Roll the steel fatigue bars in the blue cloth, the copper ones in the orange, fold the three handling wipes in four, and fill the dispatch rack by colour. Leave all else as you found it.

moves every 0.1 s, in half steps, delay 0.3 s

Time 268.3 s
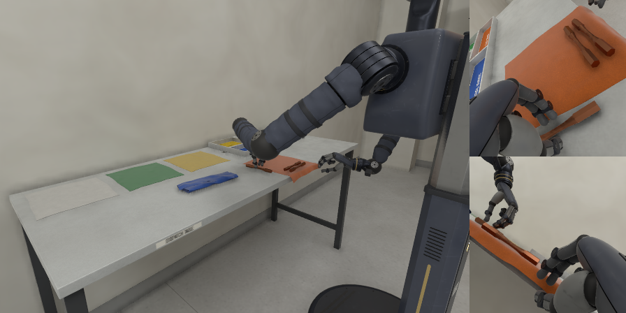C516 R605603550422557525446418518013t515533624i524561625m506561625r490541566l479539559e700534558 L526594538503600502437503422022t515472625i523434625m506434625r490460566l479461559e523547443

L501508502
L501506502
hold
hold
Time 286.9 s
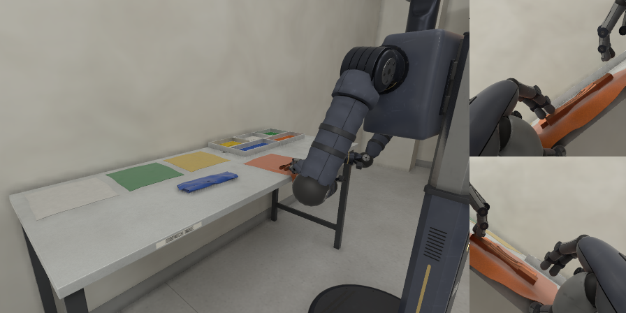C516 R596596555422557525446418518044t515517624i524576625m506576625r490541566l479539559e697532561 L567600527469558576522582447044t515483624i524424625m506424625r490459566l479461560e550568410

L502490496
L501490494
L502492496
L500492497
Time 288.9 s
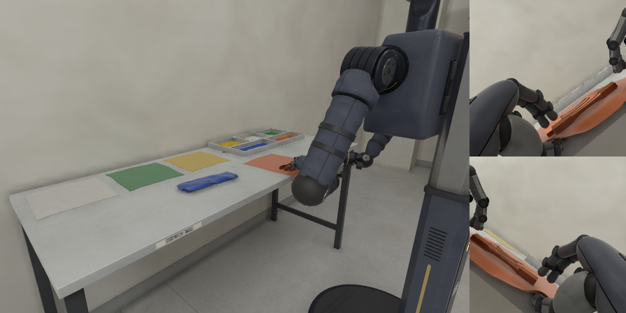C516 R596596554422557525446418518021t515528624i524564625m506564626r490541566l479539559e697532561 L568596526469558576522582447020t515473624i524436626m506439626r490459566l479461560e549567408

Rt499505500i500495500m500494500 Lt499500500i500506500m500506500
Rt500505500i500495500m500494500 Li500506500m500506500
Rt500505500i500495500m500494500 Li500506499m500506499
Rt500499500i500495500m500494500 Li500507499
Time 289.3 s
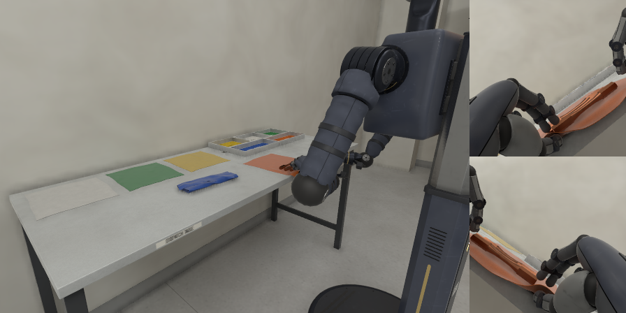C516 R596596554422557525446418518010t515533625i524558625m506558626r490541566l479539559e697532561 L568596526469558576522582446008t516468625i524443626m506446626r490459566l479461560e549567408

R500502500i500494500m500494500 Lt500494499i499502499
Ri500494499 L499502498t501490498i499502499m499503498r500500498l500500498
R502502499t501507498i499497498m500498498 Li499501499r500500497
Rt501514496i498496498m500496496r500500497l500500498 L500502500t500491498l501500497
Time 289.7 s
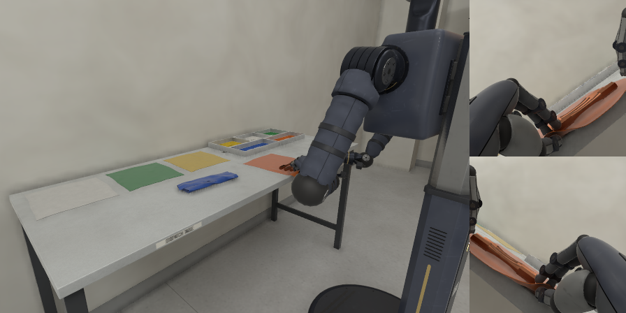C516 R596596554422557525446418518000t515537625i524553626m506551626r490541566l479539559e697532561 L568596526469558576522582447002t515469625i524451625m506453625r490459566l479461560e549567408

L500502500i500502500r500500497
R500502500r500500497l501500497 L500502500t500493498r500500497l501499498
R502502499r500500497 L500502500m500503499r500499498l500499498
R503502500l501501498 L499502498t500493498i499503499
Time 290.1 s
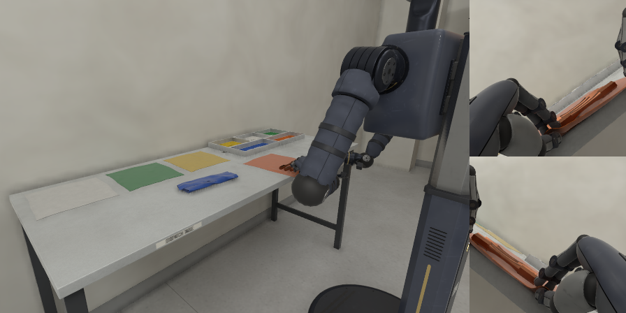C516 R596596554422557525446418518000t514537624i524550625m506549625r490541565l479539559e697532561 L568596525469558576522582446000t516465624i523452624m506454625r490459563l478461557e549567408

R503502500t502512496i499495498r500500497l500500498 L499504498
Rm499494497l500500498 Li499503499
R500502500r500501497l500500498 L502502499r500500499l500500499
R500502500t502513496i498495498l500501498
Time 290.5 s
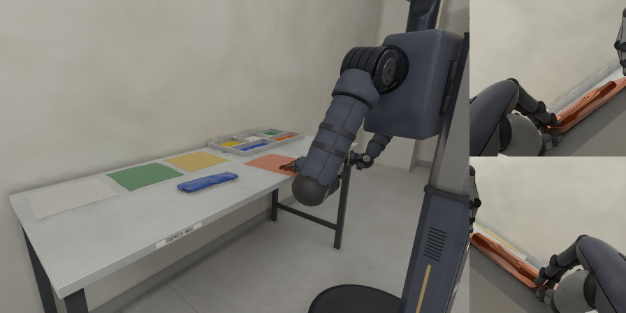C516 R597597554422557525446418518000t514538624i524550625m507549625r490540561l479539556e697532561 L568597525469558576522582447000t516464624i524451625m506454625r490459560l479460555e549567408

Rr500501498l500501498 Lt500492498i499504499r500499498l500499498
Rt502514496m498493497r500501498l500501498 Lm500503498r500499498
Ri498494498 Lr500499498l500499498
Rt502514495l500501499
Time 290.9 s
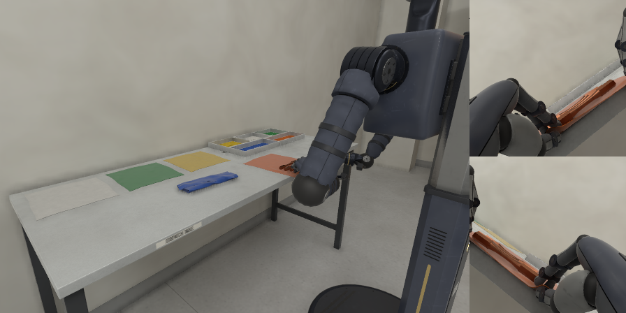C516 R597597554422557525446418518000t515538624i524550625m507549625r490541558l479540553e697532561 L568597525469558576522582447000t516464624i524451625m506454625r490459560l478460554e549567408

Rt502514495i498493497m499492496r499501499
Rt502515495
Ri499493497 Lr500500499
Rt502516494
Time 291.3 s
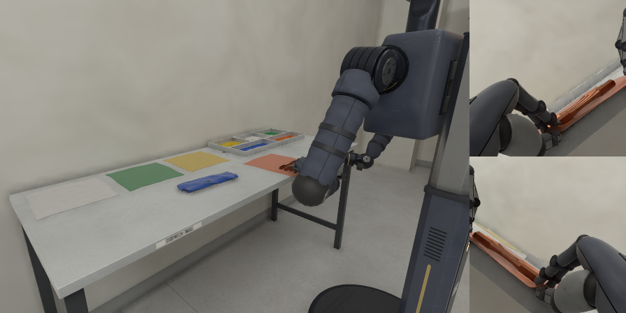C516 R597597554422557525446418518000t514539624i523551626m506549626r490542557l478541551e697532561 L569597525469558576522582447000t516463624i524451625m506454625r490458558l478458552e549567408

hold
Ri498493497m499491495
Rt502516494
Rt502517494
hold
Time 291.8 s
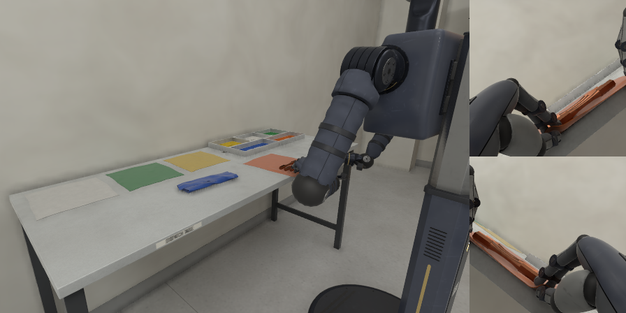C516 R597597554422557525446418518000t514539624i524550625m506549626r490543556l478542551e697532561 L569597525469558576522582447000t516463624i524451625m506454625r490458557l478458552e549567408

Ri497493497
Rt502517493
Rt503518493
Ri498492497
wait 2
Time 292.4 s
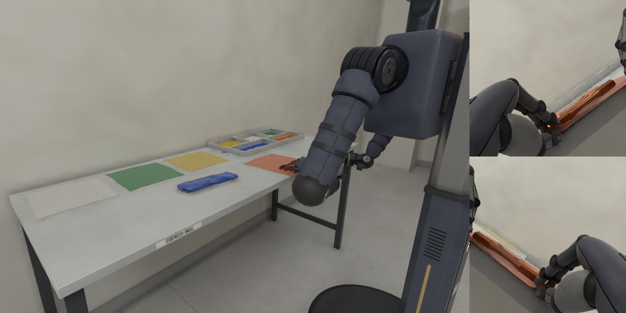C516 R597597554422557525446418518000t514539624i523550625m506549626r490543556l478542551e697532561 L569597525469558576522582447000t516463624i524451625m506454625r490458557l478458552e549567408

hold
hold
hold
hold
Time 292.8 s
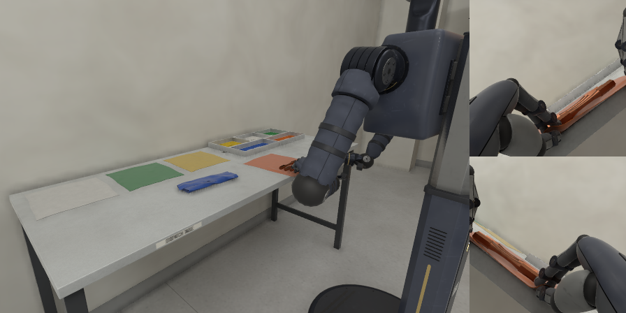C516 R597597554422557525446418518000t514539624i524549625m506549626r490543556l478542551e697532561 L569597525469558576522582447000t516463624i524451625m506454625r490458557l478458552e549567408

R498496501498500494500 L498496501493498498500
R497490502497500485500 L497490502486500495500
R496484505494500482500t502517493 L497484502482500493500
R495482506494500482500t502513496i498495498m499493497 L495482504482500493500
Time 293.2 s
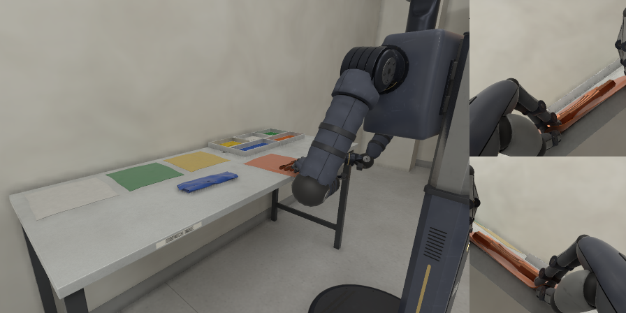C516 R597597554422558525445418518000t514539624i524549625m506549626r490543556l478542551e697532561 L568597525469558575522581446000t516463624i524451625m506454625r490458557l478458552e549567408

R494484505495500479500 L495484504481500491500
R492486506493500478500t502513495m499493496 L494486505478500491500
R490486507492500479500t502514495i499493498m499492496 L493486508480500493500
R492488509493500480500t502515495 L492488509480500493500t499492497i498505498
